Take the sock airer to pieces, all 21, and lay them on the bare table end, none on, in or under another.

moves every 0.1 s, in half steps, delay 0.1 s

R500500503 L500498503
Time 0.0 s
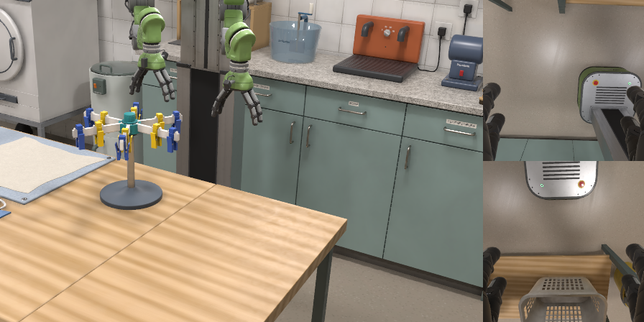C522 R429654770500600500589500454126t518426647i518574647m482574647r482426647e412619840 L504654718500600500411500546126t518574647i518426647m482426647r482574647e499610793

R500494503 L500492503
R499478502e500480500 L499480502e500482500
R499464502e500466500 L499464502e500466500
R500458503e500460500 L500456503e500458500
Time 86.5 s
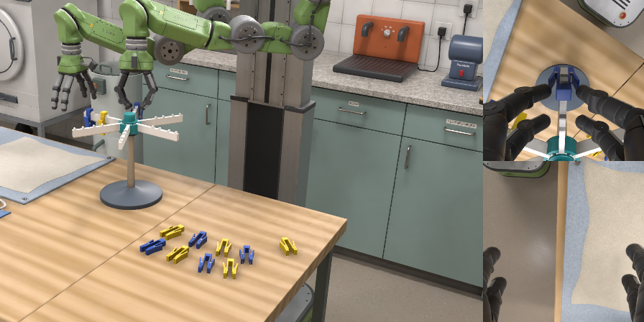C522 R376645710500600500459500409126t518426647i518574647m482574647r482426647e447604730 L433629657500599483600500502021t519518647i518481647m482479646r482520646e508582681

Lt500495500i500505500m500504500r500496500
Lt500495500i500505500m500504500r500496500
L503496500t499500500i500501500m500504500r500496500
L503486500m500504500r500496500
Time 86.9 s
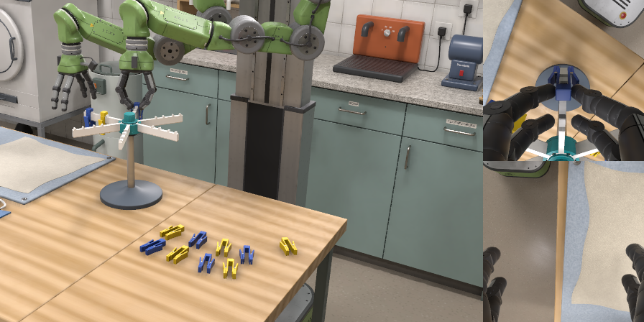C522 R376645710500600500459500409126t518426647i518574647m482574647r482426647e447604730 L433629657500599483600500502013t519514647i518485647m482484646r482516646e508582681

L503470503t500501499i500500499m500504500r500496500
L503452503t501499499i500502499m500502500r500498500e493484499
Re498504499 L502438501t501494498i500508497m500505498r500495498e490472500
L503434500t500490497i500514495m500510495r500490495
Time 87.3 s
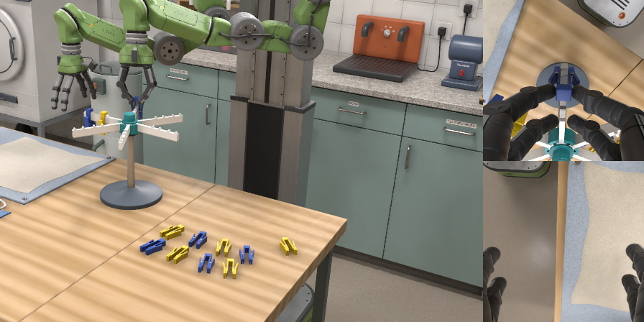C522 R376645710500600500459500409126t518426647i518574647m482574647r482426647e447604730 L433624657500599483600500502014t518515646i518485647m482488646r482512646e507579681

L504438501t500488496i500517493m500514494r500486494
L504462501i500517493m500510495r500490495
Lt500488495i500517493
hold
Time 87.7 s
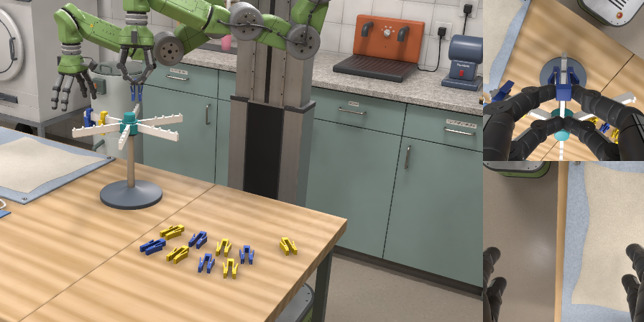C522 R376645710501600500459500409126t518426647i518574647m482574647r482426647e447605730 L433612657500599483600500502010t519513646i518486646m482494643r482506643e506572681

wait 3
L504498501
hold
hold
L525496476496500499500t500490496i500515494m500507497r500493497
L547494448493500499500t500491496i500513495m500504498r500495498
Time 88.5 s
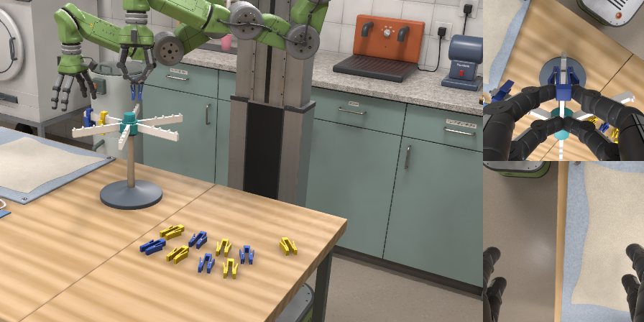C522 R376645710500600500459500409126t518426647i518574647m482574647r482426647e447605730 L433612657500599483600500502010t519513646i518486646m482494643r482506643e506572681

L564492428492500501500t500492497i501511496m500503499r500497499
L571490419489500501500t500493498i501510497m500502500r500498500e541534482
Re500492500 L574490413487500500500t500494498i501509497m500501500r500499500e535538479
Re500488500 L572492414488500498500i501509497e532534480
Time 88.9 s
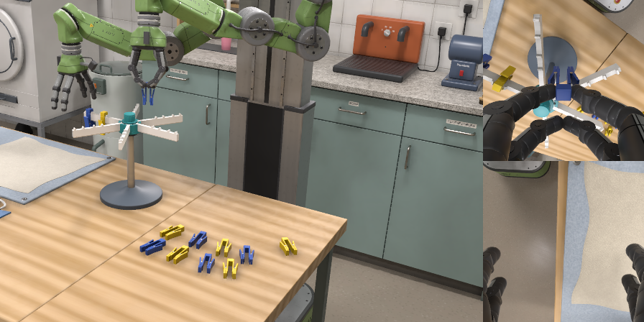C522 R376645710500600500459500409126t518426647i518574647m482574647r482426647e447605730 L445610643500597477600501501011t519513647i518486646m482493644r482506644e515577678

L572490414488500498500i501509497r500499499
L572494414487498497500t500495498m500501500
L572492414486498499500i501508498
L574498416487500500500i501508497m500500499r500499500
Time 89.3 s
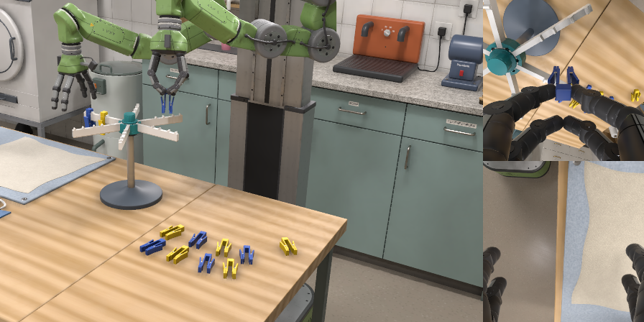C522 R376645710501600500459500409126t518426647i518574647m482574647r482426647e447604730 L460609624500595469600500502011t519513647i518486647m482493644r482507644e522583674

L575506417487500500500i501508497
L577516418487498497500i501508497
L576524420486498499500
L574532421486500499500
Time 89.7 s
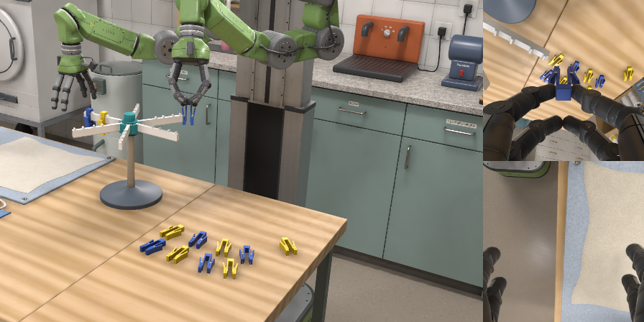C522 R376645710500600500459500409126t518426647i518574647m482574647r482426647e447604730 L475610605501592461600500502011t519513647i518486647m482492644r482507644e529590670

L572542427486500499500
L571550432486500499500
L570560436486500499500
L566568441484500500500
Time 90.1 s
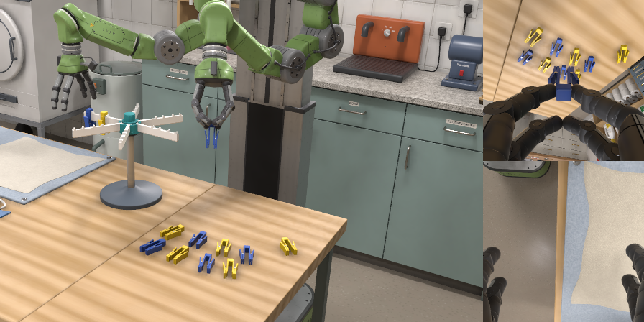C522 R376645710500600500459500409126t518426647i518574647m482574647r482426647e447604730 L490619589501588452600500502011t519513647i518486647m482492644r482507644e536600669

L564574444484498500500i501507498m500500501r500501500
L562580450487498500500i501507498
L558584454487500500500i501507497
L557588456487500500500i501508497m500501500
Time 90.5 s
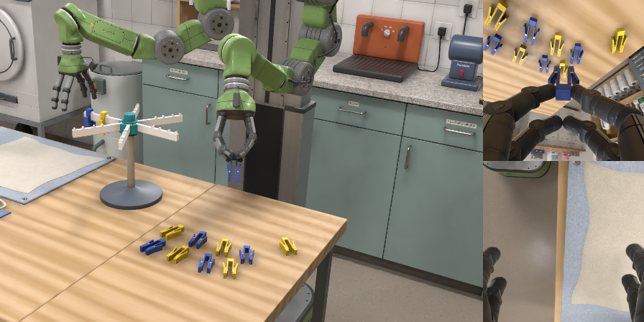C522 R376645710500600500459500409126t518426647i518574647m482574647r482426647e447604730 L504634576502583445600500503012t519513647i518486647m482492644r482507644e543609671

L555588457486500501500i501508497r500499500
L555588457486500501500i501507498
L555588457487500500500i501507498
L550586464487500500500i501507498
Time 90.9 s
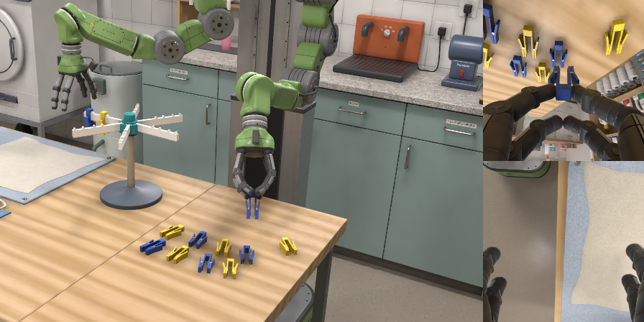C522 R376645710500600500459500409126t518426647i518574647m482574647r482426647e447604730 L517655565502578437600500503012t519513647i518486647m482492645r482507644e549617674

L530574504i502508497
L509560546i502508497
L499554561497500500500i502508497
L499554556i502508497
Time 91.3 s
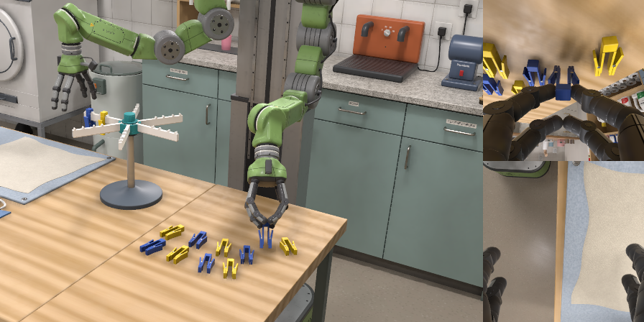C522 R376645710500600500459500409126t518426647i518574647m482574647r482426647e447604730 L523669566502575434600500503012t519513647i518486647m482492645r482507645e551620679

L498550537i502507498
L499542520i502507498
L501524506i502508497
Li502507497
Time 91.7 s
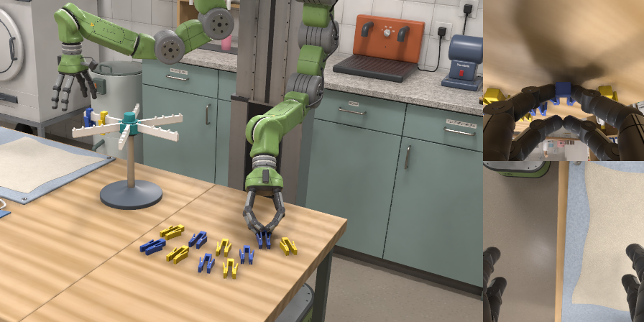C522 R376645710500600500459500409126t518426647i518574647m482574647r482426647e447604730 L522679574502574433600500503011t519513647i518486647m482492645r482507645e553622685

Li502506498
Li502506498
Lt500497499i501504499
L503498503t500499500i500502500
L503496503t500501500i500499500m500499500r500501500
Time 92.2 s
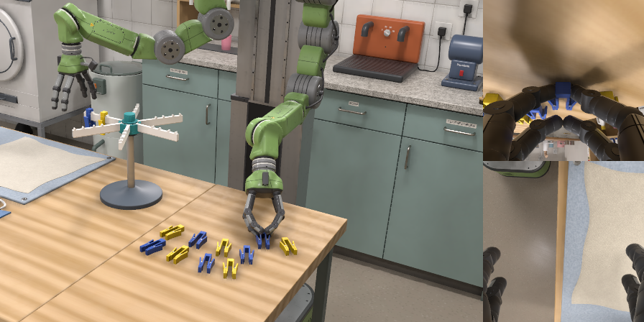C522 R376645710500600500459500409126t518426647i518574647m482574647r482426647e447604730 L522680574502574433600500503010t518513647i518487647m482492645r482507645e553622686

L502490501m500498500r500502500
L500482500t500501499i500499499m500497500r500503500
L496458502500502500500t500502499i500498499m500497500r500503500
L491436505503506500500t500505500i500495500m500493501r500507501
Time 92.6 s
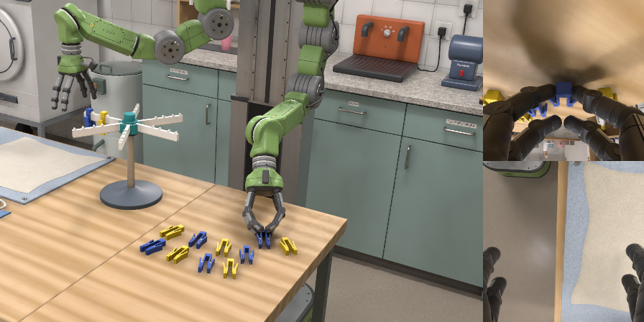C522 R376645710500600500459500409126t518426647i518574647m482574647r482426647e447604730 L522678574502574433600500503014t518515647i518485647m482491645r482509644e553622686

L470418514506518499500t500511500i500489500m500487501r500514501
L448412522508530499500t500510500m500486501r500514501
L429408527511540499500r500511501
L416410530513546497500m500494501
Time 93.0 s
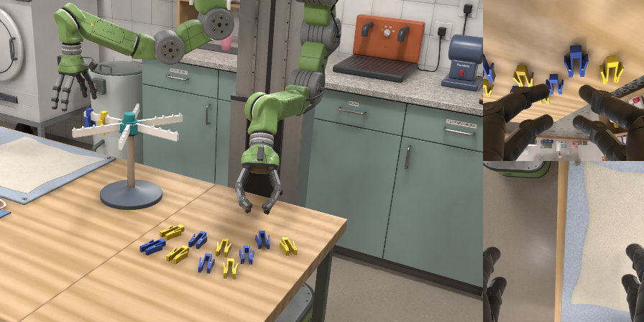C522 R376645710500600500459500409126t518426647i518574647m482574647r482426647e447604730 L514660578492577437599499487035t518526646i518475646m482477646r482523646e553618686

L411412533513550497500
L411412533513550497500
L411410536514550496500
L410412538513550493500
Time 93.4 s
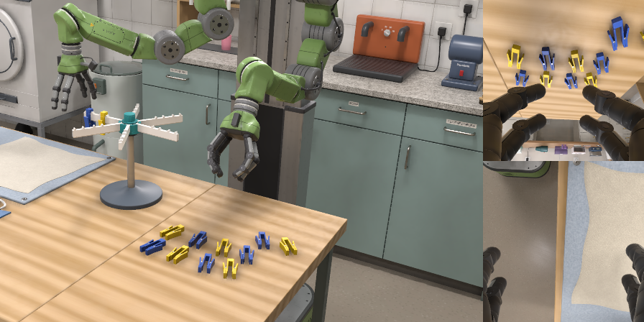C522 R376645710500600500459500409126t518426647i518574647m482574647r482426647e447604730 L497643584476582448590499457038t518527646i518473646m482473647r482526646e550614681

L407420541512552492500
L404426545512552492500
L399434552512554492500
L395444556510554490500
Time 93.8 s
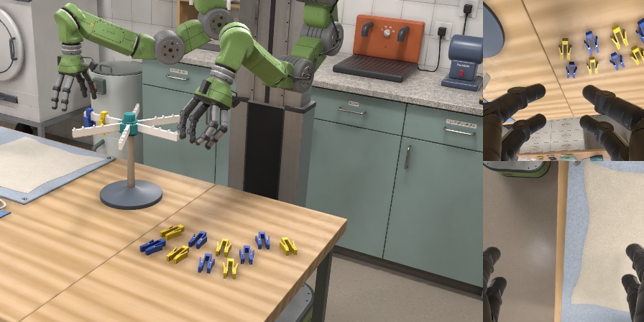C522 R376645710500600500459500409126t518426647i518574647m482574647r482426647e447604730 L476627593465587465569499428038t518527646i518473646m482473647r482527646e541605670

L394456561509554489500
L393466565507554488500
L392476569506554487500
L394486573504552488500
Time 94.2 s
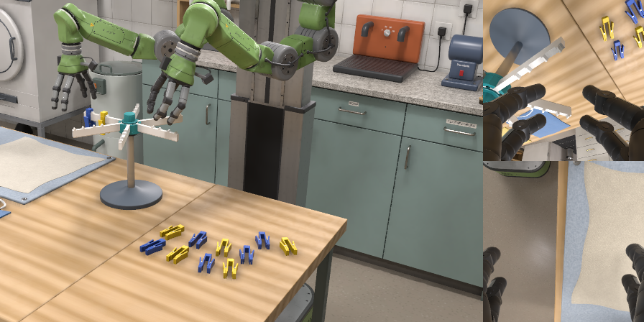C522 R376645710500600500459500409126t518426647i518574647m482574647r482426647e447604730 L453617606463592485536499407038t518527646i518473646m482473647r482527646e527594663

L397496576502550488500
L398504577502548488500
L398512577502548488500
L397514579499548489500
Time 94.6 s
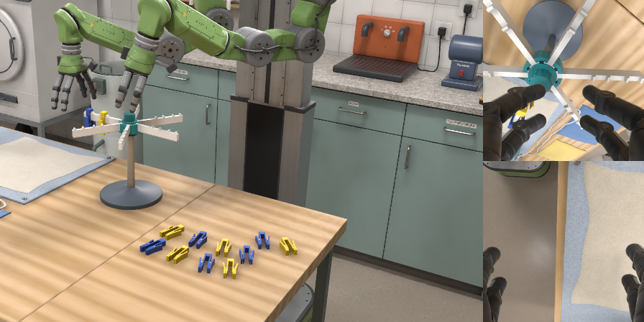C522 R376645710500600500459500409126t518426647i518574647m482574647r482426647e447604730 L431617622471596500499500400038t518527646i518473646m482473647r482527646e510585661

L399516580498548490500
L403516578496546492500
L417514567495540493500
L437508552495530496500
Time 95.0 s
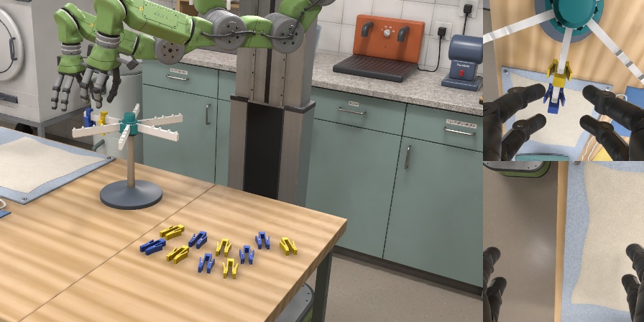C522 R376645710500600500459500409126t518426647i518574647m482574647r482426647e448604730 L409621639481598508464501407038t518527646i518473646m482473647r482527646e491574663

L468504530497516500500
L494500511499506502500
hold
hold
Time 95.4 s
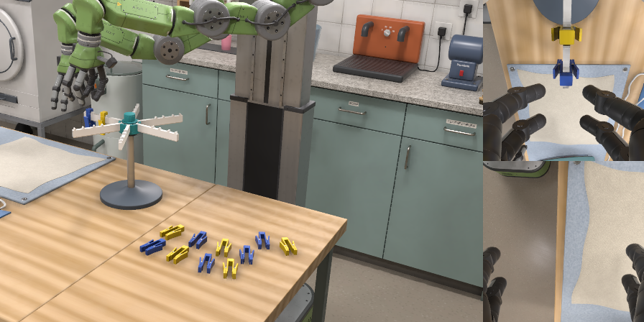C522 R376645710501600500459500409126t518426647i518574647m482574647r482426647e448604730 L400622647486599509451500413038t518527646i518473646m482473647r482527646e483568665

hold
hold
L498520499500498500500t500496500i500504500m500505500r500496500
L498538496500496500500
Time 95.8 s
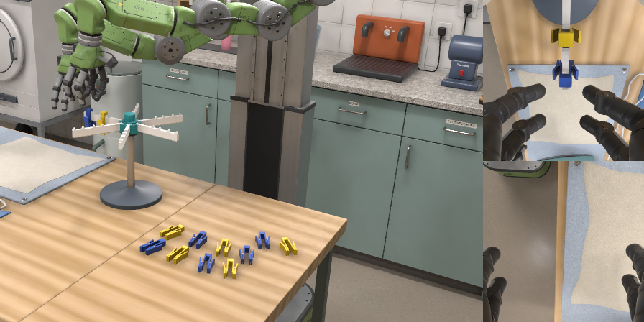C522 R376645710500600500459500409126t518426647i518574647m482574647r482426647e448604730 L400622646485598509451500413038t518527646i518473646m482473647r482527646e483568665

L503536497t500496500i500504500m500505500r500496500
L504522498499498502500t500496500i500504500m500505500r500496500
L504510501t500496500i500504500m500505500r500496500
Lt500496500i500504500m500505500r500496500
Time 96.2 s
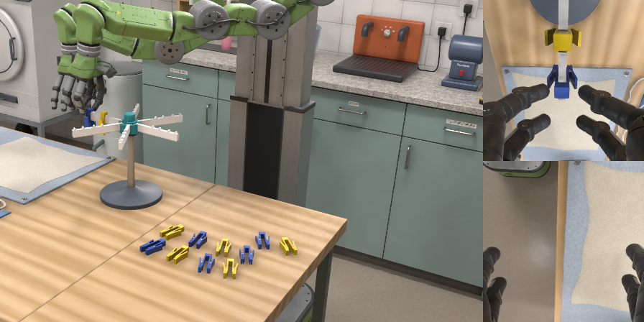C522 R376645710500600500459500409126t518426647i518574647m482574647r482426647e448604730 L399629645485599508453500412026t518521646i518479646m482480647r482521646e482571665

Lt500496500i500504500m500505500r500496500
Lt500496500i500504500m500505500r500496500
Lt500496500i500504500m500505500r500496500
L504496501t500496500i500504500m500505500r500496500
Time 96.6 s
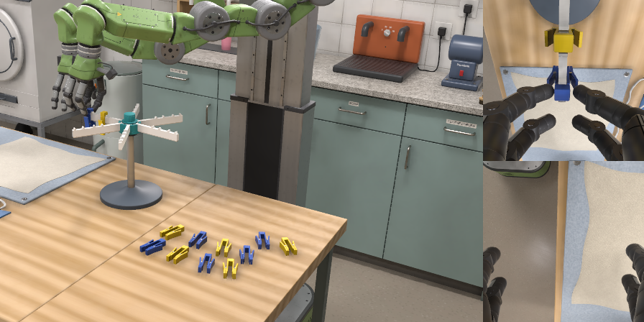C522 R376645710500600500459500409126t518426647i518574647m482574647r482426647e448604730 L399629646485599508453500412018t518516646i518483646m482485647r482517646e482571665

L504484501t500496500i500504500r500496500
L504470501t500501500i500499500r500496500
L504452501t500499500i500504499m500503499r500498500e497482500
L506438502t500494497i500510496m500509496r500493497e494476498
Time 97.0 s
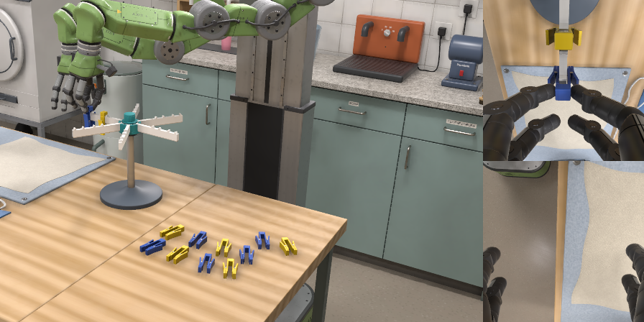C522 R376645710500600500459500409126t518426647i518574647m482574647r482426647e448604730 L399625645485599508453500412014t518515647i518484647m482490647r482512646e482569665

L506432502t500489495i500516493m500514493r500488494
L503436503t500488495i500516493m500513494r500487494
L504462501
L504484501
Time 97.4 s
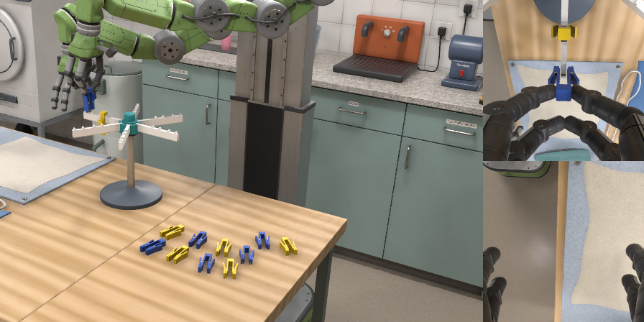C522 R376645710500600500459500409126t518426647i518574647m482574647r482426647e448604730 L399614646485598508453500412011t518513646i518486646m482496644r482508644e482564665

hold
hold
L528490482502490504500t500490496i500514494m500508496r500492496
L553480460502476507500t500492497i500512495m500506497r500494497
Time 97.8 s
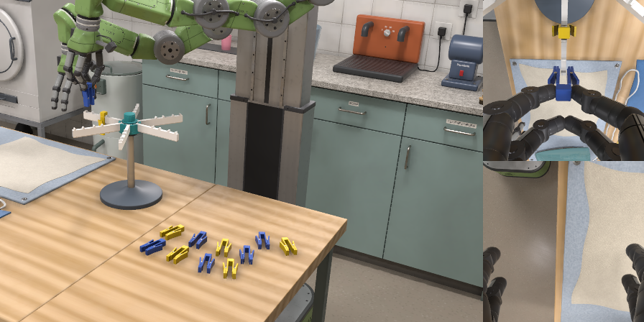C522 R376645710500600500459500409126t518426647i518574647m482574647r482426647e448604730 L399612646485599508453500412010t518513646i518486646m482496644r482508644e482563665

L575474440504466508500t500493497i500510496m500505498r500496498
L591470427505460509500t500494498i500509497m500503499r500497499
L599474423504456511500i500508497r500497499
L599482423503454513500t500495498m500502499r500498499
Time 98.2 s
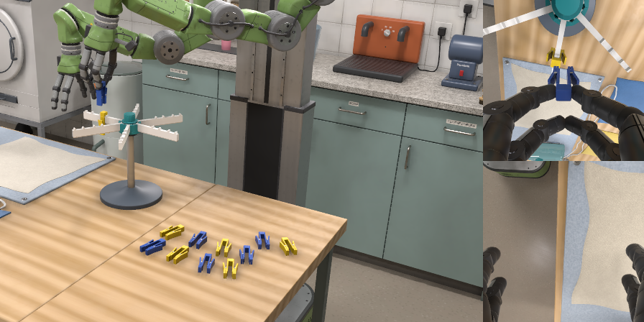C522 R376645710501600500459500409126t518426647i518574647m482574647r482426647e448604730 L413607634477597506474499403011t518513646i518486646m482496644r482508644e494570661

L599492423503452513500i500507498
L600504424500450513500m500501499r500498499
L601516427498450512500
L601526430498450512500
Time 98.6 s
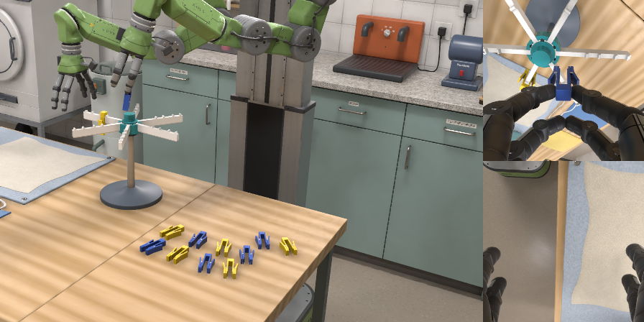C522 R376645710501600500459500409126t518426647i518574647m482574647r482426647e447604730 L433605617466594497509500400012t518513646i518486646m482495644r482509644e512579659

Re498498499 L598540433497452513500t500496499e566562510
L596550436496452512500i500507498
L592560441494452511500
L588566445491454511500
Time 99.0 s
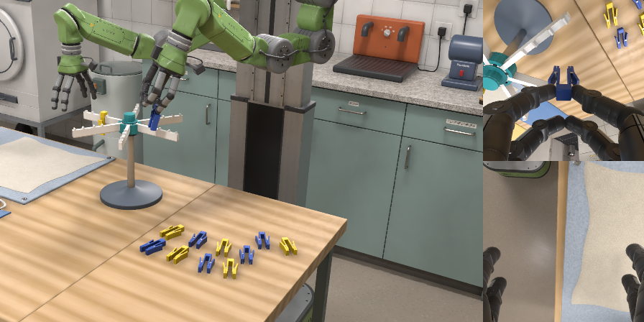C522 R376645710501600500459500409126t518426647i518574647m482574647r482426647e447603730 L456614600461590479548500412012t518514647i518486647m482495644r482509644e530595663

L584576450492454509500
L582578453491456508500
L582580453489456507500
L582580453488456508500
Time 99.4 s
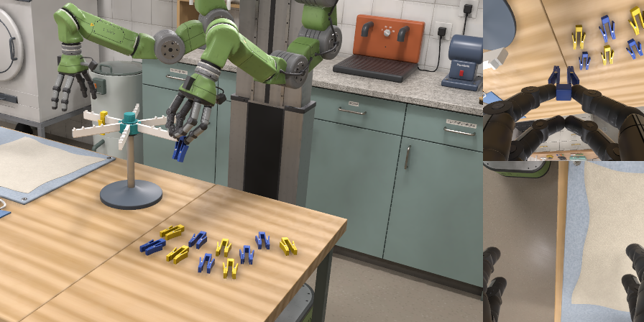C522 R376645710501600500459500409126t518426647i518574647m482574647r482426647e447603730 L471628590464586464571501430012t518514647i518486647m482495644r482509644e538603668

L579580454488456508500
L579580454488456506500
L581580455486454504500
L579582456486454504500
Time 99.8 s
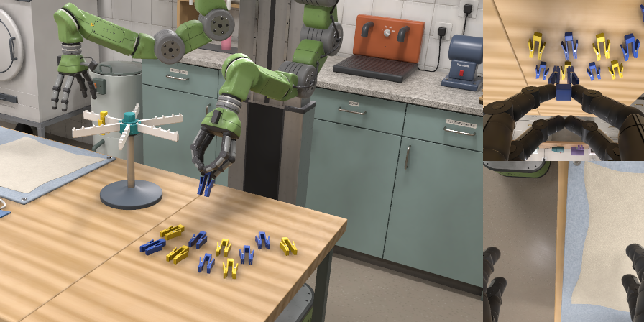C522 R376645710500600500459500409126t518426647i518574647m482574647r482426647e447603730 L491648578476580446592500460012t518514647i518486647m482495644r482509644e547613676

L577580457487456503500
L570576464487460503500
L546566504492476501500
L522558546
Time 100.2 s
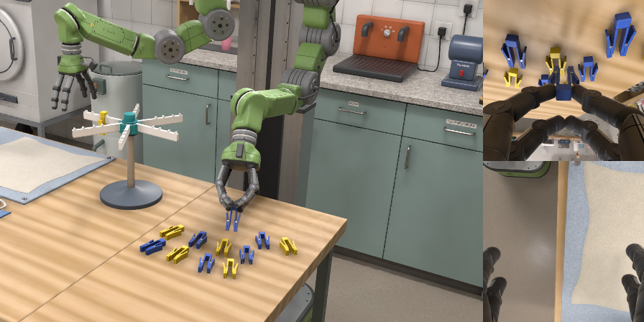C522 R376645710500600500459500409126t518426647i518574647m482574647r482426647e447603730 L505662569490575435599501486012t518514647i518486647m482495644r482509644e549617677

L508554560
L506554556t500495498i500506498m500501500r500499500
L504550537
L502540520
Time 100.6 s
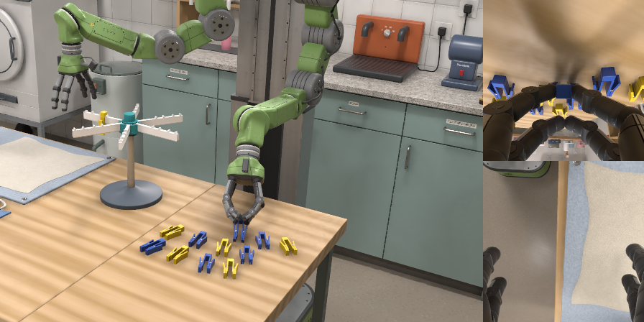C522 R376645710500600500459500409126t518426647i518574647m482574647r482426647e447603730 L508674580493575434599500490012t518514647i518486647m482495644r482509644e553620686

L501522506
hold
hold
L503502503
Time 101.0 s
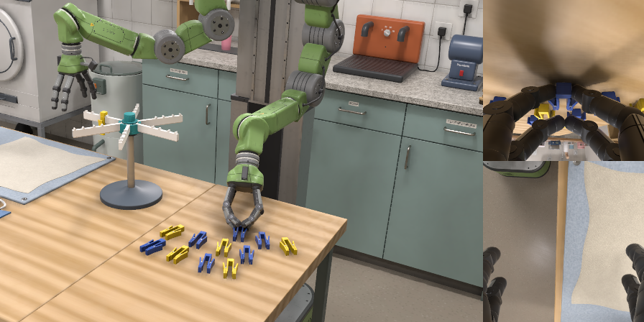C522 R376645710500600500459500409126t518426647i518574647m482574647r482426647e447603730 L508680582493574433599500490012t518513646i518486647m482495644r482509645e554621687

Lt500497499i500504499
L503500503t500499500i500502500m500501500r500499500
L502496501500498500500t500501500i500499500m500499500r500501500
L502492501t500501500i500499500m500498500r500502500
L502482501t500502500i500498500m500497500r500502500
L500460503500504500500t500502500i500498500m500497500r500503500
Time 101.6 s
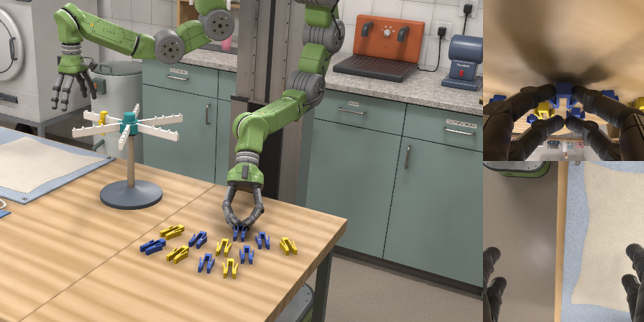C522 R376645710500600500459500409126t518426647i518574647m482574647r482426647e447603730 L508678582494574433600500491015t518516647i518484647m482493645r482511645e554620688

L493438505500506500500t500505500i500495500m500492501r500506501
L480420512504516498500t500510499i500489499m500484501r500513501
L464408519508528499500t500509500i500491500m500484502r500513502
L449404525511538499500t500506500m500488501r500510501
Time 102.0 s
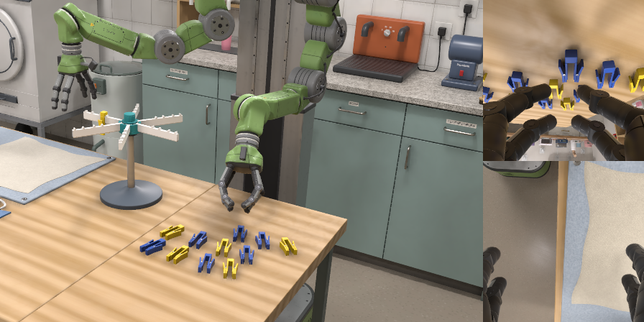C522 R376645710500600500459500409126t518426647i518574647m482574647r482426647e447603730 L504662585486576437598500479033t518525646i518476646m482479646r482522646e555617689

L439402528514546496500
L434402531513550493500
L434402534513550493500i500499500
L433404535513550493500m500499500
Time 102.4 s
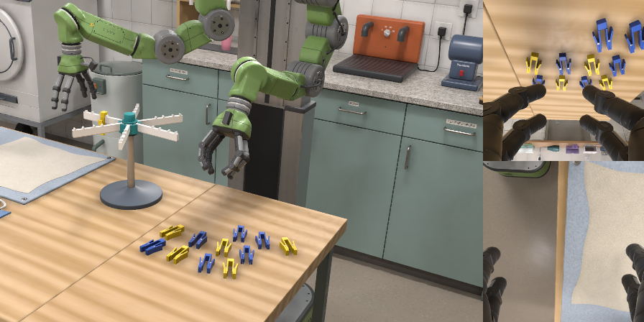C522 R376645710500600500459500409126t518426647i518574647m482574647r482426647e447603730 L489642591470582451585499447038t518527647i518474647m482474646r482527647e551611683

L428404537512550492500
L423412541513552490500
L418420544512554489500
L411432549510556488500
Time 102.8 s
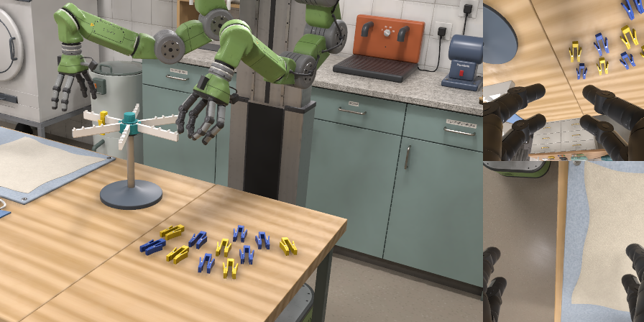C522 R376645710500600500459500409126t518426647i518574647m482574647r482426647e447603730 L475626599463587468564499423038t518527647i518473647m482473646r482527647e544604675

L407442554509558486500
L404456558509558486500
L400468563507556485500
L399484564504556485500
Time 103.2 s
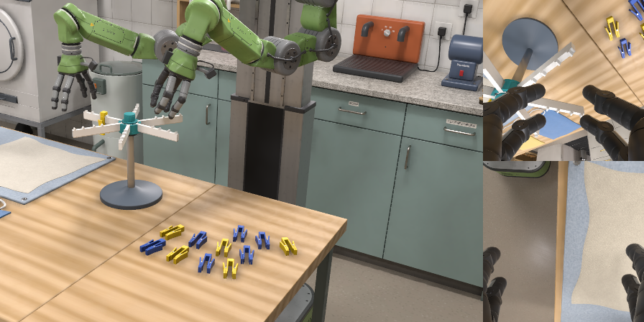C522 R376645710500600500459500409126t518426647i518574647m482574647r482426647e447603730 L454615611464593489526499404038t518527647i518473647m482473646r482527647e530592666

L399496564501554486500
L397508566500550487500
L399518567499550489500
L402524567497548487500
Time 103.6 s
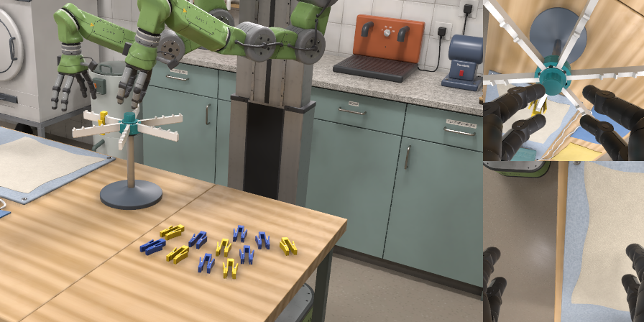C522 R376645710500600500459500409126t518426647i518574647m482574647r482426647e447603730 L432615625473596503487500401038t518527647i518473647m482473646r482527647e513583662

L407526564496546489500
L420522554496538492500
L440518542495530496500
L471510523497516500500
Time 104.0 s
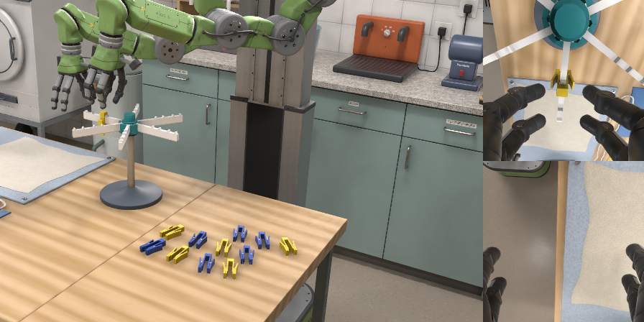C522 R376645710500600500459500409126t518426647i518574647m482574647r482426647e448603730 L412621639485599508455501411038t518527647i518473647m482473646r482527647e492574663

L495504506499504502500
L506500499
hold
L503504500t500497500i500503500m500502500r500497500
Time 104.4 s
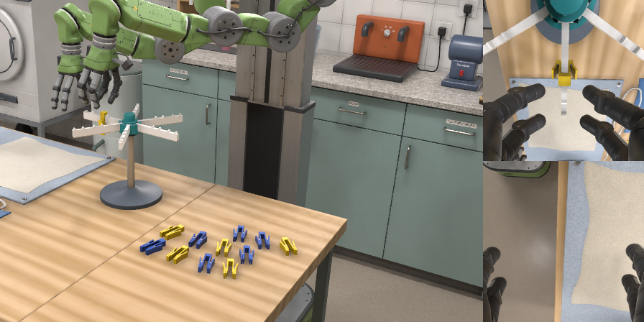C522 R376645710500600500459500409126t518426647i518574647m482574647r482426647e448603730 L411622640485599508453500412038t518527647i518473647m482473646r482527647e491574664

L500522500t500495500i500506500m500505500r500495500
L500538500t500495500r500495500
L503536500499498502500t500495500i500506500m500505500r500495500
L506522499t500495500i500506500m500505500r500495500
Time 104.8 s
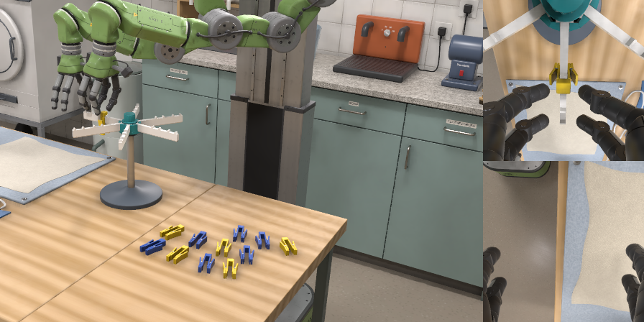C522 R376645710501600500459500409126t518426647i518574647m482574647r482426647e448603730 L410627640485599508453500412028t518522647i518478647m482477646r482522647e491576663

L506508499t500495500i500506500m500505500r500495500
L504502501t500495500i500506500m500505500r500495500
Lt500495500i500506500m500505500r500495500
Lt500495500i500506500m500505500r500495500
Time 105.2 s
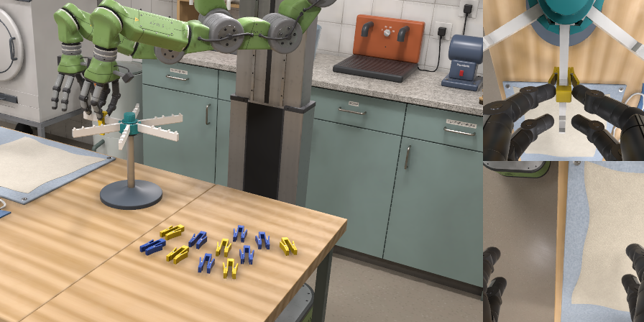C522 R376645710500600500459500409126t518426647i518574647m482574647r482426647e448603730 L411629639484598508454499411015t518515647i518485647m482483646r482516647e492578664

Lt500499500i500501499m500505500r500495500
L504496501t500500499m500505500r500496500
L504486501t500494498i500509497m500504498r500495498
L504470501t500490496i500515495m500509496r500490495
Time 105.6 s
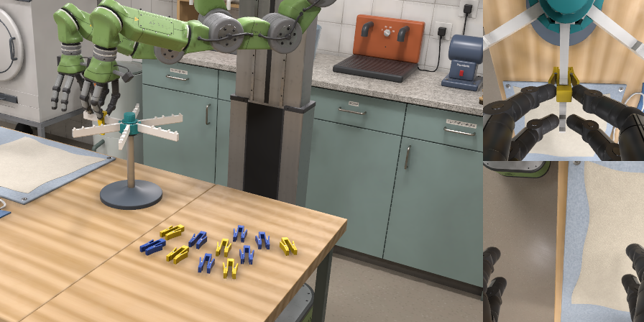C522 R376645710501600500459500409126t518426647i518574647m482574647r482426647e448603730 L411629640484598508454500411014t518515647i518485647m482489646r482511647e492578664

Re498498499 L504452501t500486495i500520492m500513493r500486493e493480496
L504440501m500510495e493470496
L502432501r500491496e489462494
L502436501
